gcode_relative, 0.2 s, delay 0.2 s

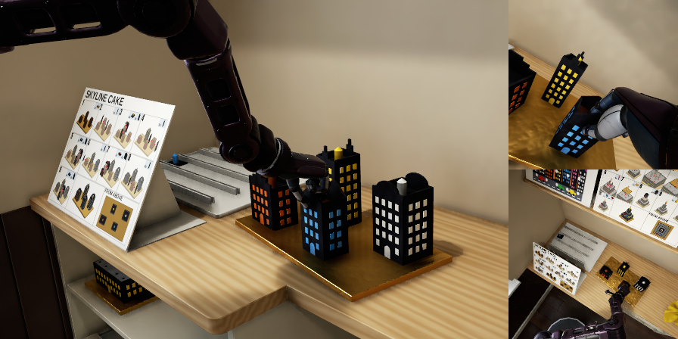R 98 -679 117, 16 -23 -96, 13 -96 25, 2, tips 12 28 105, 20 42 105, 6 44 105, -8 34 50, -18 34 45. Base. Camera -797 -377 486, 93 -21 -31, -24 -97 -8

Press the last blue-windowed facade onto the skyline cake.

G91 G1 X0.0 Y0.0 Z0.0 A0.0 B0.0 C0.0 S15.5
M100 (thumb) 0.9 -0.9 -0.9
M100 (index) 0.7 5.3 -0.3
M100 (middle) 0.0 1.2 -0.1
M100 (ring) 0.1 -0.2 3.1
M100 (little) -0.3 0.0 1.1
